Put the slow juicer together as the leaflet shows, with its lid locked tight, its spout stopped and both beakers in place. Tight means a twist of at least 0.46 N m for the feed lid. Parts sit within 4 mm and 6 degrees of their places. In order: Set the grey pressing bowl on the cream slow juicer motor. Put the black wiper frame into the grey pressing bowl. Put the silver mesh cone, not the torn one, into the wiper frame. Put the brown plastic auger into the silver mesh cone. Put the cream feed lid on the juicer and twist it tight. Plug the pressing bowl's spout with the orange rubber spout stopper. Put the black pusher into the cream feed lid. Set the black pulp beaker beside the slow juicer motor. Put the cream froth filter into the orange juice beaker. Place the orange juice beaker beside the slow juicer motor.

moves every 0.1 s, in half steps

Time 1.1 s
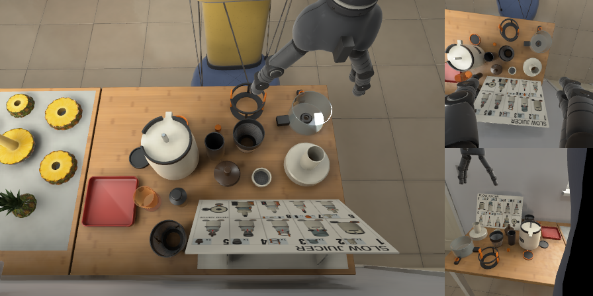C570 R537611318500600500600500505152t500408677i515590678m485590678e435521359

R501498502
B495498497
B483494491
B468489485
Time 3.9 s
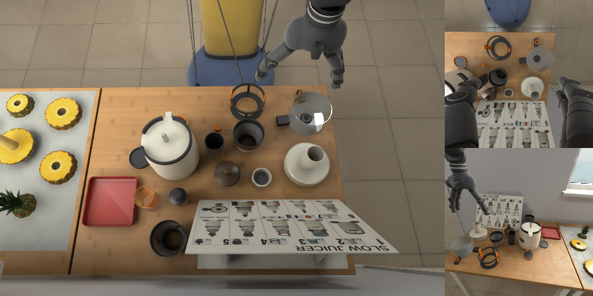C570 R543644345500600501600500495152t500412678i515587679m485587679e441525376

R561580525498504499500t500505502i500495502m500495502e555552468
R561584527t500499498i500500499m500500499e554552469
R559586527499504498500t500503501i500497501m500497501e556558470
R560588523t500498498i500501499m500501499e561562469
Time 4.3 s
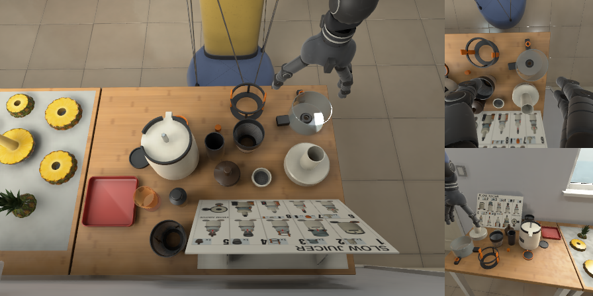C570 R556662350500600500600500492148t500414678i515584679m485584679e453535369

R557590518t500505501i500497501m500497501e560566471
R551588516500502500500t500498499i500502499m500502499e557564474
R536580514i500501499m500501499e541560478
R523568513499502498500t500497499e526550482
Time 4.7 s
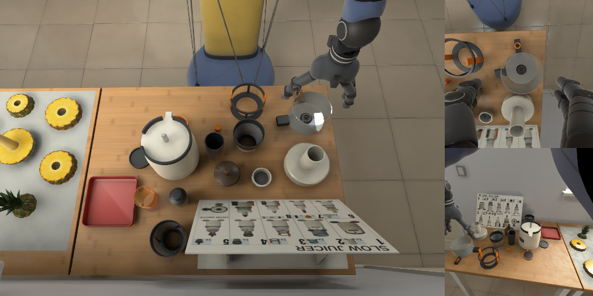C570 R565680352499600501600501491149t500413677i515585678m485585678e465548364

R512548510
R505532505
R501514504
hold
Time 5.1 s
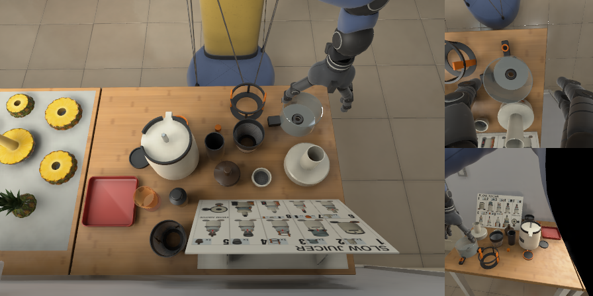C570 R566687353500600500600500491150t500413677i515586678m485586678e467553362

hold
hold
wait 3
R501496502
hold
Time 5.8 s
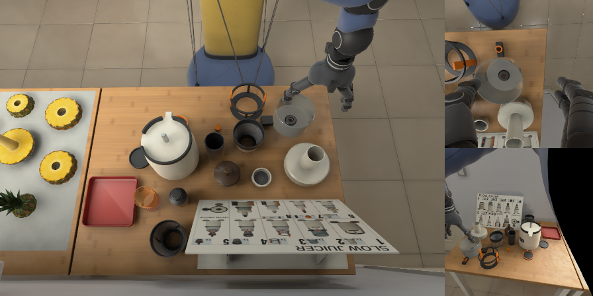C570 R566686353500600500600500491150t500413677i515586678m485586678e467553362

hold
hold
R492482500499490502500
R478466498499480502500
R463458492500474500500
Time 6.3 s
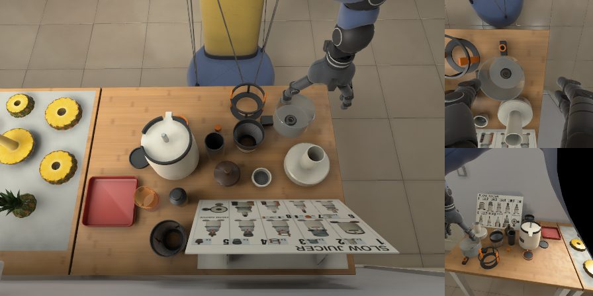C570 R564683353500600500600500498150t500413677i515586678m485586678e465550363

R451468488500472500500
R453496489500474500500e462484502
R462524494500480500500
R480534498
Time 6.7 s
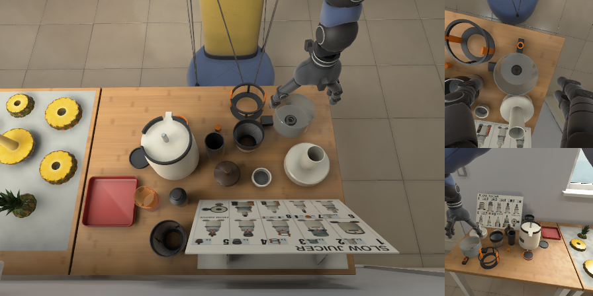C570 R555681351500600500599500514150t500413677i515586678m485586678e457546364

R494530500
R503516503
R503506503
R501498502
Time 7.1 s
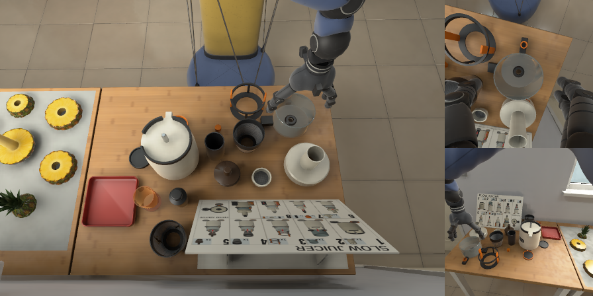C570 R554686351500600500599500517150t500413677i515586678m485586678e457549363

hold
R501500502
R501516502
R499534502
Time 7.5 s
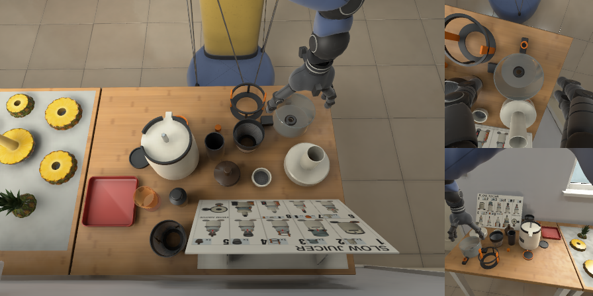C570 R553687351500600500599500516150t500413677i515586678m485586678e457550362

R499552502e512536487
R502560501e512538487
R504550501
R501534502
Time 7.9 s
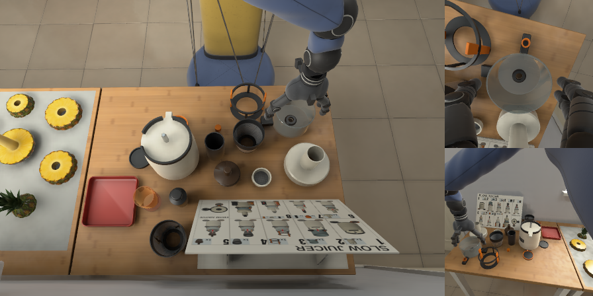C570 R553698351500600500599500516150t500413677i515586678m485586678e460557360

R501516502
hold
hold
Rt500505500i500496500m500496500
Rt500512500i500488500m500488500
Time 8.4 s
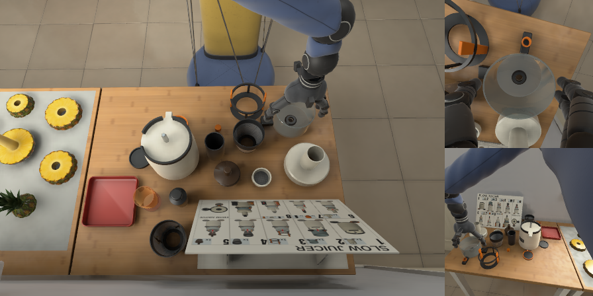C570 R553701351500600500599500516148t500414677i515585678m485585678e460559359

Rt500512500i500488500m500488500
Rt500509500i500489500m500489500
R501498502t500505500i500489500m500489500
Rt500504500i500489500m500489500
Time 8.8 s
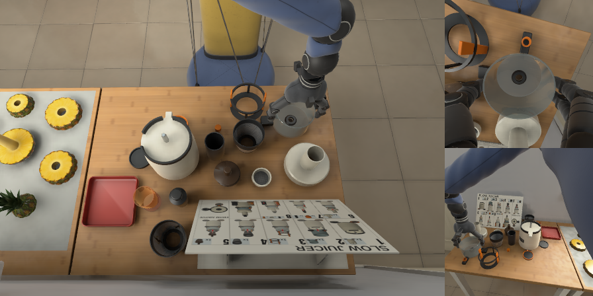C570 R553701351500600500599500516121t500427677i515570678m485570678e460559359

Rt500505500i500501500m500489500
Rt500499500i500499500m500499500
Rt500509502i500492501m500494501
Rt500519502i500483501m500487501
Rt500522502i500483501m500484501
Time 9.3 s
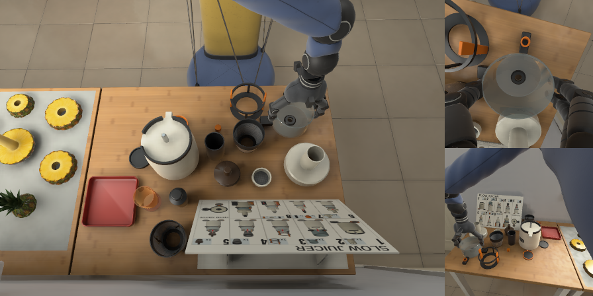C570 R553701351500600500599500516116t500428677i515567678m485566678e460559359

Rt500524501i500479500m500480500
Rt500524501
hold
Ri500479500
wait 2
R501480502
R499456502
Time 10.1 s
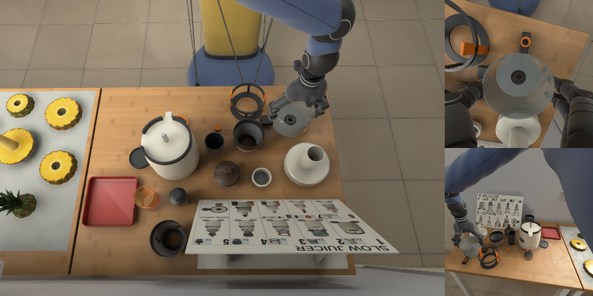C570 R553699351500600500599500517115t500429677i515567678m485565678e459558360

R496426499e487456515
R490408499e478442521
R475400493e462440523
R455406490e444442524
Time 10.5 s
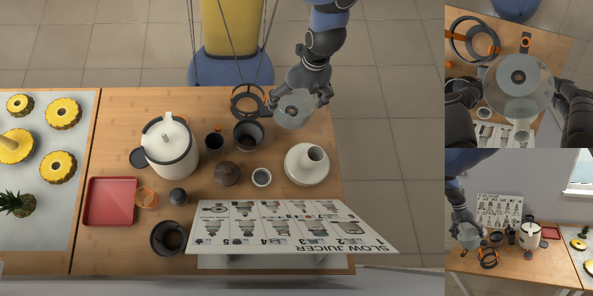C570 R549681350500600499599500517115t500429677i515567678m485565678e454546364

R436416484502502501500e430450522
R423424478e423454524
R416432472e418460525
R414438467e420466525
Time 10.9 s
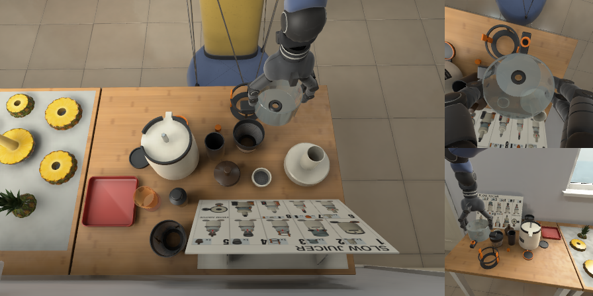C570 R533666345501600500599499516115t500429677i515567678m485565678e437536370

R412442467501502502500e422470526
R409446468e424472528
R407450470e423474530
R405452469499502502500e423478530
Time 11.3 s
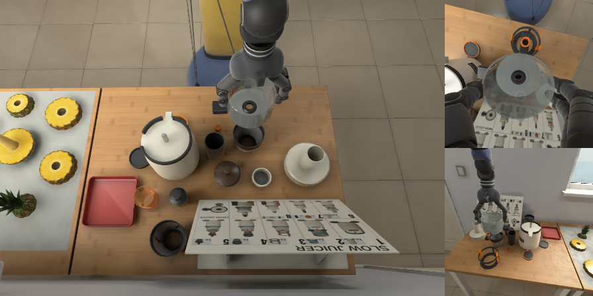C570 R516657339501600500599499515115t500429677i515567678m485565678e420529376

R409454468e429482532
R412456465e437484532
R412458465e441486531
R409458462e442486529
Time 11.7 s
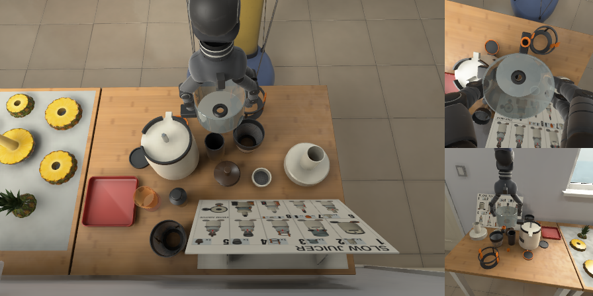C570 R494647331501600500599499514115t500429677i515567678m485565678e405525384

R406462463499502502500e444490530
R405466461e448492529
R403476460499502502500e451500526
R403490460e453506520
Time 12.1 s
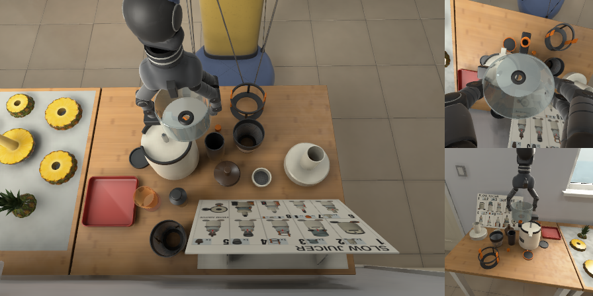C570 R475642324501600500599499513115t500429677i515567678m485565678e392524391

R414514466e460518508
R431530470499502502500e469524498
R459534482e484524491
R484526491
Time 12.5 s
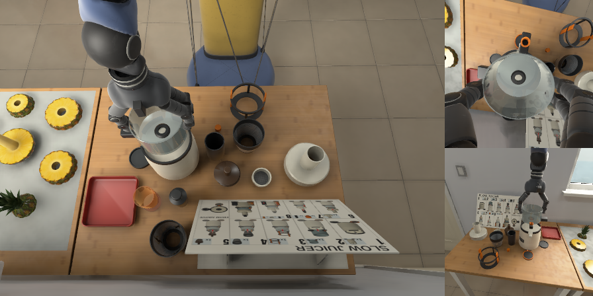C570 R460648318501600500599499512115t500429677i515567678m485565678e385527392

hold
R503500503
hold
hold
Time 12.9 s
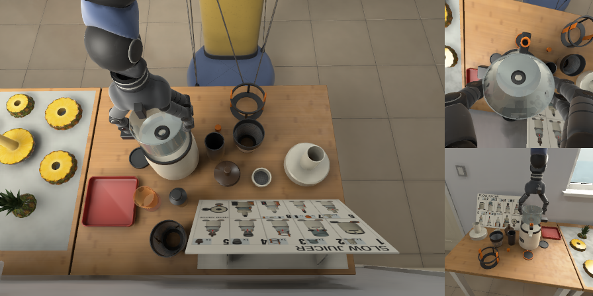C570 R460649317500600500599500512115t500429677i515567678m485565678e385528392

hold
hold
hold
R503496503
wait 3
R501506504502500501500
R498520506
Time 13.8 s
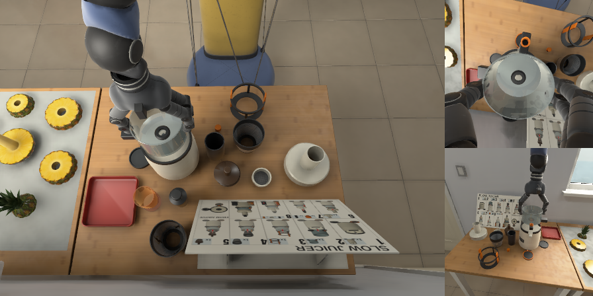C570 R460650317500600500599500512115t500429677i515567678m485565678e385529391

R499534504
R502540501e492540477
R504534501e490546476
R503524503e489540480
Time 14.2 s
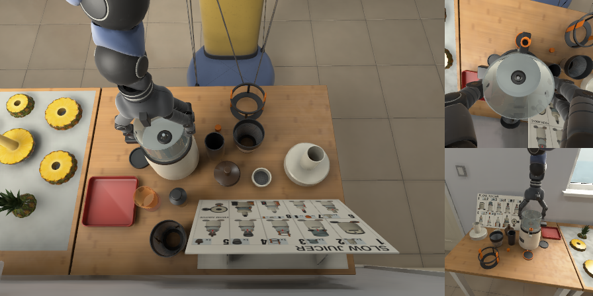C570 R460659318500600501599500512115t500429677i515567678m485565678e383535388

R503516503e494528486
R501512502
R503512503
R504512501
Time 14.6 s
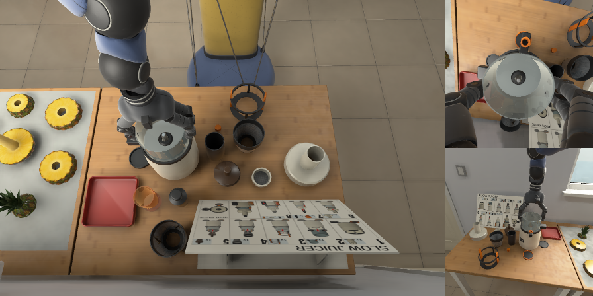C570 R460662318500600501599500512115t500429677i515567678m485565678e382539386

hold
hold
hold
R504498501t500518501i500484500m500485500
Rt500506501i500495501m500495501
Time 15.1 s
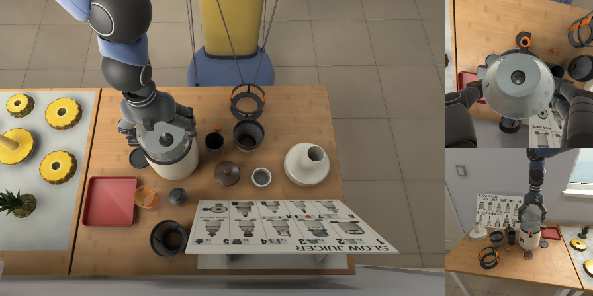C570 R460664318500600501599500512117t500427677i515568678m485566678e382540386

Rt500499500i500501500m500501500
Rt500498500i500502500m500502500
Rt500497500i500503500m500503500
Rt500497500i500504500m500504500
Rt500492500i500510500m500511500
R501496502t500492500m500510500
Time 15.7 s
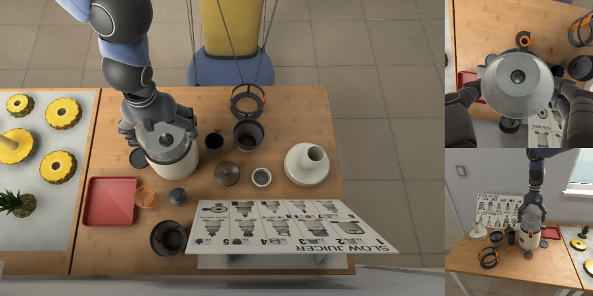C570 R460664318500600501599500512124t500423677i515571678m485569678e382540385

Rt500497500i500506500
Rt500501500
Rt500503500
hold
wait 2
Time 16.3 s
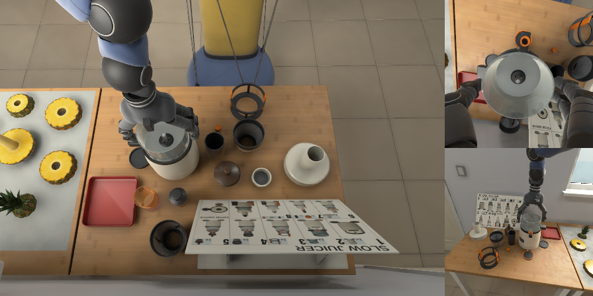C570 R460664318500600501599500512136t500420677i515578678m485578678e382540385

R502480501
R504460501
R503440503
R506434508499502502500t500501500e508468517
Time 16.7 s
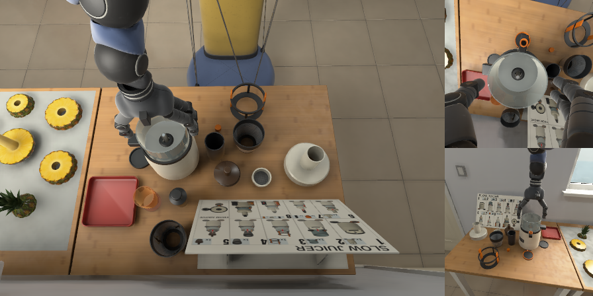C570 R460655318500600501599500512136t500420677i515578678m485578678e382537387

R523436521498506499500e508468517
R546444536496510499500
R565464556494512498500i500499500
R579482568492512500500i500499500
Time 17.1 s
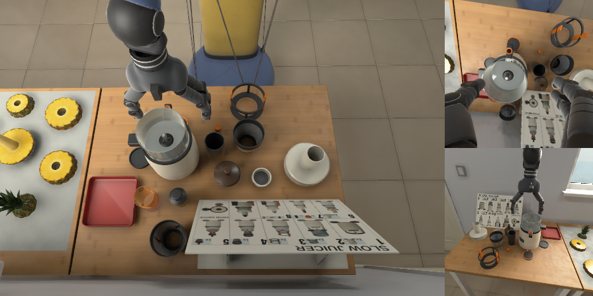C570 R468646324501600497600499506135t500421677i515578678m485578678e384531391

R585504574492512498500t500503501i500497501m500498501e522496489
R586518572494512498500t500499500i500501500m500501500e530500483
R584530571494510498500t500504501i500497501m500497501e536508475
R583536569492510498500t500500499i500500499m500499499e540514470
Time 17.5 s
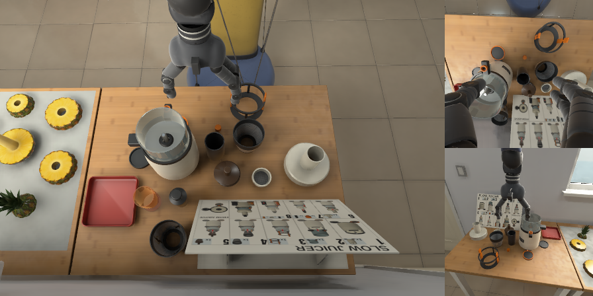C570 R486649338500600492600500498133t500422677i515577679m485578679e391529387

R579542568492512498500t500504501i500497501m500497501e547516465
R577550567492512498500t500499499i500500499m500500499e554518463
R575558565492512498500e563522460
R572560562492512498500i500502499m500502499e570526457
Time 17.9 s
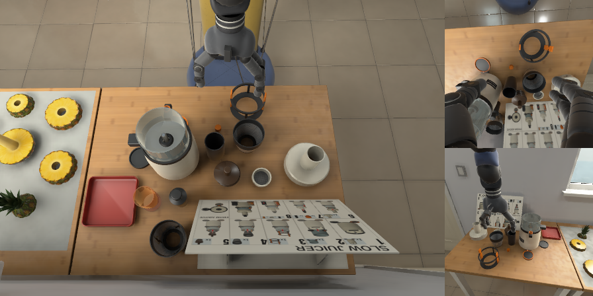C570 R504662353500599485599498488130t500423677i515576678m485576678e404532380

R569564557494512498500i500501500m500500499e579530456
R566568552494510498500e583534457
R555570542494508498500i500499500m500499500e573542460
R537568531496506499500e555544466
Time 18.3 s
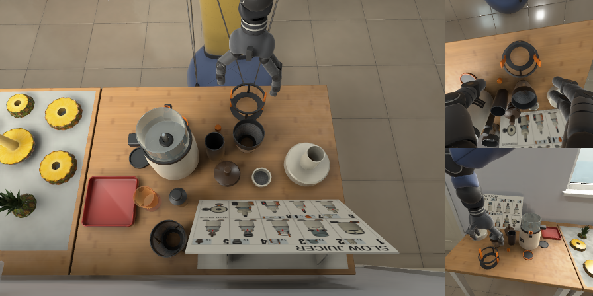C570 R515674361499598481598497481131t500423676i515577678m485576678e422538371

R517552519
R507534510
R503516505
hold
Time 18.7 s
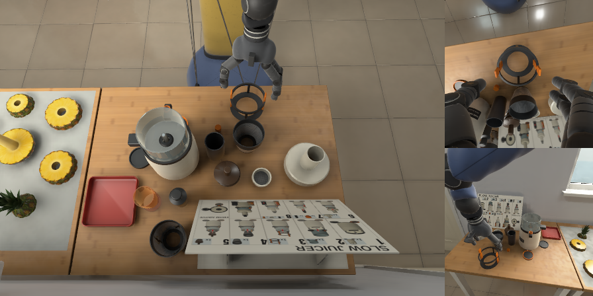C570 R517683363499598481598497480130t500423676i515575678m485576678e427544367

hold
hold
R499512502
R499526502
R499540504
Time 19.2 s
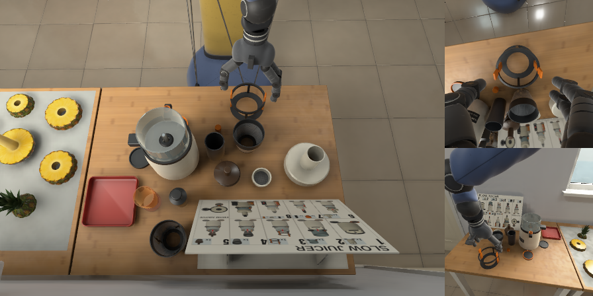C570 R517687363499598481598497480130t500423676i515575678m485576678e427546366

R499544504
R501538504e508528488
R503526505
hold
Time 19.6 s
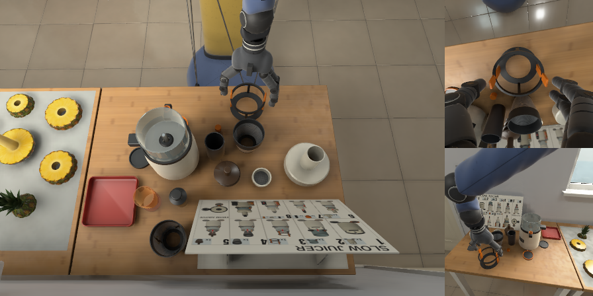C570 R517694364499598481598497480130t500423676i515575678m485576678e429551363

hold
R501498502
Rt500508500i500492500m500491500
Rt500512500i500488500m500487500
Ri500488500m500488500
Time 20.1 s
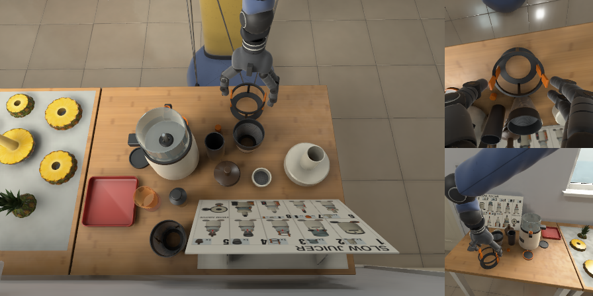C570 R517694364499598480598497480118t500429676i515569678m485569678e429552363

Rt500507500i500488500m500487500
Rt500502500i500499500m500494500
Rt500492500m500494500
Rt500498501i500497501m500499501
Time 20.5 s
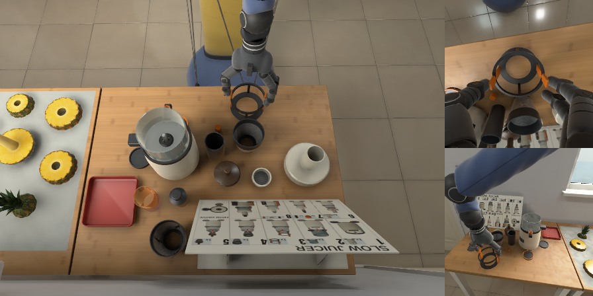C570 R517694364499598481598497480107t500432676i515565678m485558678e429552363

Rt500505501i500491500m500495500
Rt500517501i500485500m500489500
Rt500517501i500485500m500488500
Rt500517500i500483500m500489500
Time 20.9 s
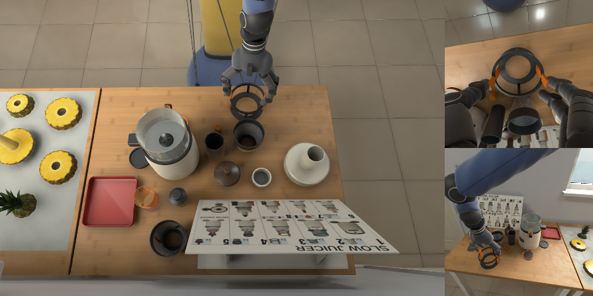C570 R517694364499598481598497480101t500433677i515562678m485551678e429552363

R499488502t500516500i500481500m500492500
R498470499i500480499m500495499
R491444493i500479499
R483418485498498499500e456446531
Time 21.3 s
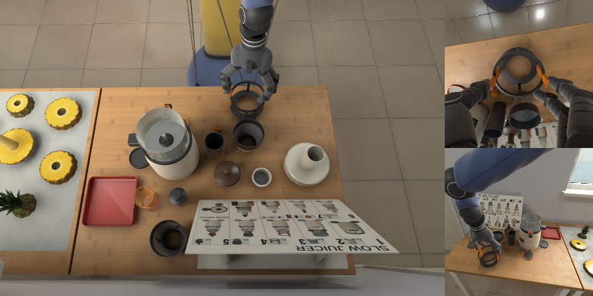C570 R516689363499598480598497480095t500436677i515564678m485542677e426548365

R473400478e441436542
R466394472500498500500e431438547
R461396470501496502500e426444550
R458396472e427448552
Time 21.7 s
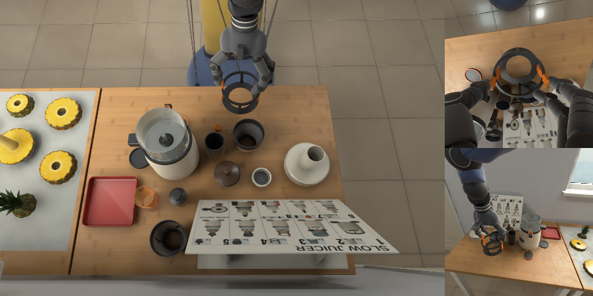C570 R510670359500598480598496482094t500436677i515564678m485541677e413534375

R455398469500496500500e427454554
R451404459500496500500e428464550
R447410452e432470550
R442412446499498502500e437474549
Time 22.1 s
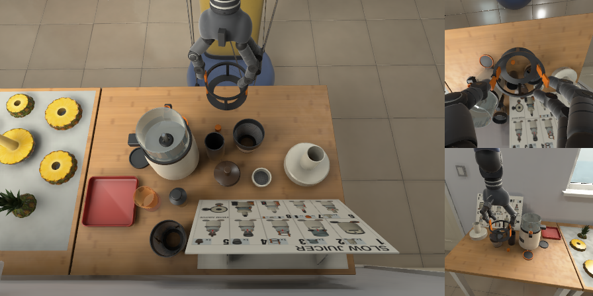C570 R498648350501598480599496485094t500436677i515564678m485541677e398525386

R440414442499496502500e439478547
R436422439e445484541
R435436436499498502500e451492534
R431446435499498502500e454498531
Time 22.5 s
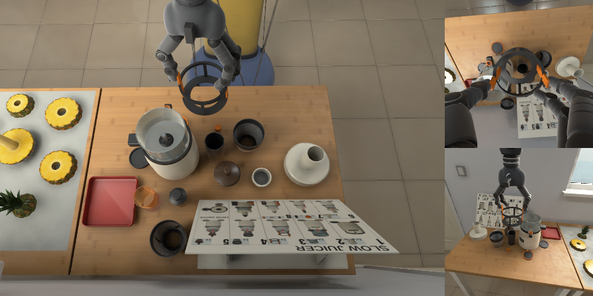C570 R484632337501598480599496487094t500436677i515564678m485541677e387521396

R426460431499498502500e456506525
R423476427498496501500e458512517
R424500431e463522506
R430520439499498502500e468530497
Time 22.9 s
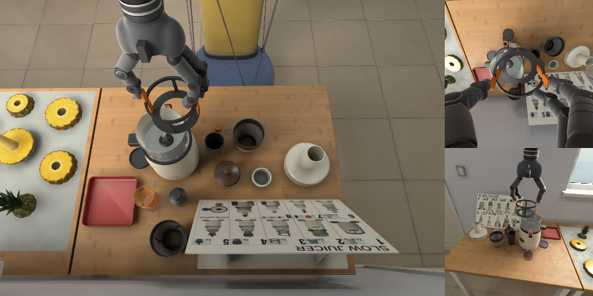C570 R467627322501598480599496490094t500436677i515564678m485541677e378523400

R448532456e475530493
R473532478e484524491
R493522496498500501500e490518493
R501508502e495510496
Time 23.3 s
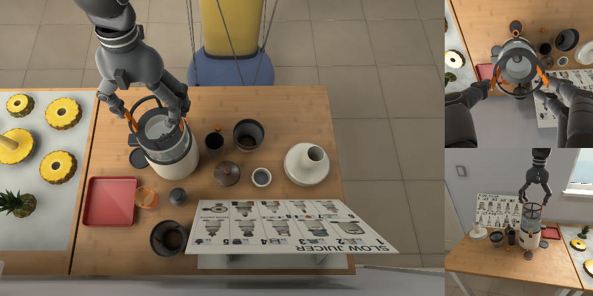C570 R460634316501598481599497490094t500436677i515564678m485541677e375528399

hold
hold
hold
R498508506
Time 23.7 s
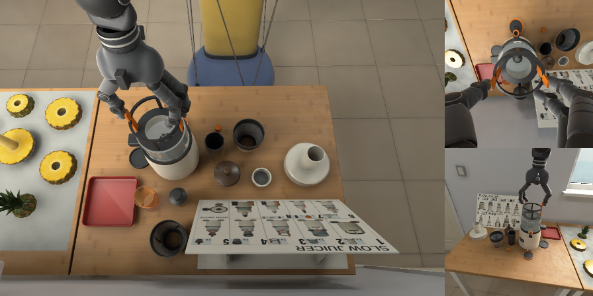C570 R460634316501598480599497490094t500436677i515564678m485541677e375528399

R495520511
R495534511
R500542506
R503548503e494526484
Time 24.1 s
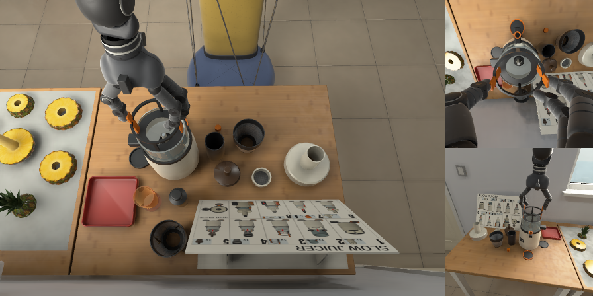C570 R459641317501598480599497490094t500436677i515564678m485541677e373532398

R503548503e497526482
R503540503e491524487
R503530505e493520490
R503522505e494518492
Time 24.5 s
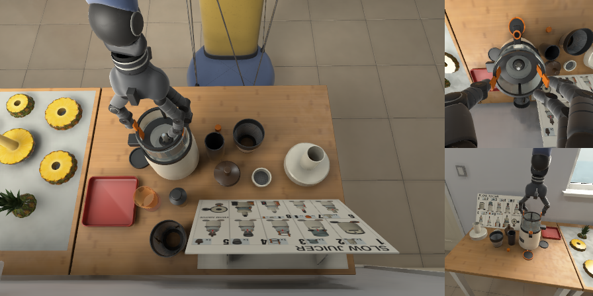C570 R459650317501598480599497490094t500436677i515564678m485541677e373536395

R503518505e496516493
R503516503e495514495
R503512503e495512495
R503506503e497510495
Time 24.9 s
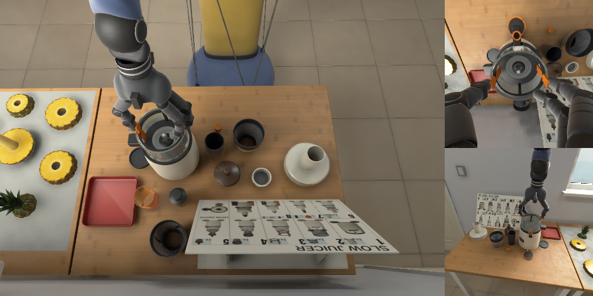C570 R459654318501598480599497490094t500436677i515564678m485541677e373538394

Re496506499
hold
hold
Rt500510500i500483500
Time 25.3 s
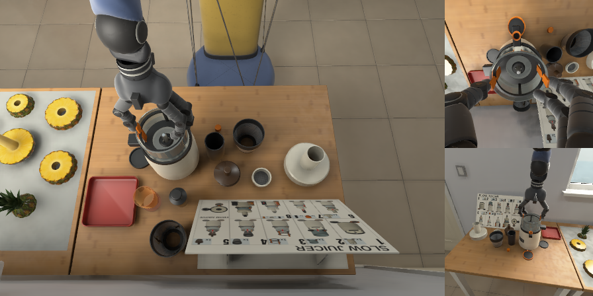C570 R459655318501598480599497490094t500436677i515564678m485541677e373538394

Rt500503500i500494500
R502496501t500499500i500501500m500501500
Rt500498500i500502500m500503500
Rt500497500i500503500m500504500
